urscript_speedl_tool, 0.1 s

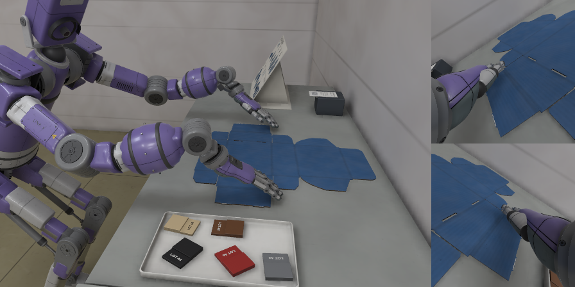R 64 520 809, 0 99 14, 100 0 2, 30, tips 56 104 75, 27 144 97, 4 153 102, -18 145 97. L 130 519 1291, -4 99 -14, -96 0 29, 30, tips 56 -104 75, 27 -144 97, 5 -153 102, -17 -145 97. Base. Camera 1300, 0 41 91, 100 -1 0

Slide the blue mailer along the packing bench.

speedl(in_tool([-0.007, 0.001, 0.062, 0.00, 0.00, 0.00]), a=5) # right
rq_move(177) # right
set_thumb([0.000, 0.000, 0.000]) # right
set_index([0.000, 0.000, 0.000]) # right
set_middle([0.000, 0.000, 0.000]) # right
set_ring([0.000, 0.000, 0.000]) # right
speedl(in_tool([-0.012, 0.000, 0.060, 0.00, 0.00, 0.00]), a=5) # left
rq_move(178) # left
set_thumb([0.000, 0.000, 0.000]) # left
set_index([0.000, 0.000, 0.000]) # left
set_middle([0.000, 0.000, 0.000]) # left
set_ring([0.000, 0.000, 0.000]) # left
set_base([0.000, 0.000, 0.00])
